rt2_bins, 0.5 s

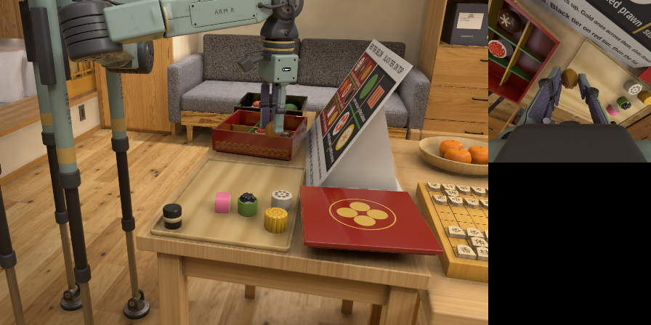R 632 -161 867, 0 -1 -100, 55 -84 1, 30. Base. Camera 751 -1067 1133, -18 91 -37, 98 21 2

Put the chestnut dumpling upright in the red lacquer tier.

0 133 190 117 128 128 148 193 128 128 128
